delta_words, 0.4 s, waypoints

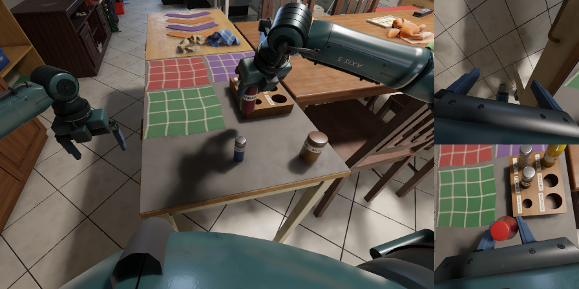R 86 301 466, -17 87 47, 94 0 34, 41. L -328 425 362, 0 100 0, 96 0 27, 110. Base. Head -16 48. Camera 1180, 0 74 67, 100 0 0

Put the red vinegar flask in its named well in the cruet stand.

R right 101 away 115 cw 11 close 6 L right 0
